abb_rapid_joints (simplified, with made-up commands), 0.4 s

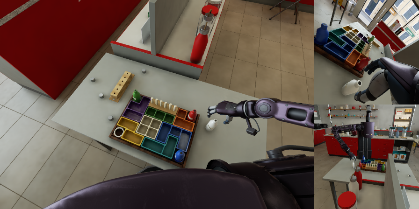R joints 5 88 -50 113 102 -18 -48, 323 -308 121, 0 0 -100, 65 76 0, 56, tips 12 4 105, 20 74 106, 5 74 105, -8 34 55, -18 33 50. Torso joints 846. Base. Camera 115 -14 699, 48 -7 -88, -15 -99 0
MoveAbsJ [4.8,87.8,-49.9,112.7,101.6,-17.6,-47.8], v10, fine, tool0;
g_MoveTo 56.5;
Set_thumb [12.4,4.4,104.8];
Set_index [19.8,73.5,105.7];
Set_middle [5.0,73.5,105.5];
Set_ring [-8.5,34.1,55.5];
Set_little [-17.7,33.1,49.9];
Set_torso [846.1];
Set_base [0.0,0.0,0.0];

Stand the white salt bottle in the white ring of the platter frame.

MoveAbsJ [4.6,86.7,-50.1,111.7,101.3,-17.6,-48.3], v20, fine, tool0;
Set_thumb [12.4,4.2,104.7];
Set_index [19.8,74.0,105.6];
Set_middle [5.0,73.4,105.5];
Set_ring [-8.5,34.0,54.7];
Set_little [-17.4,33.1,50.1];
Set_base [0.1,0.0,0.0];
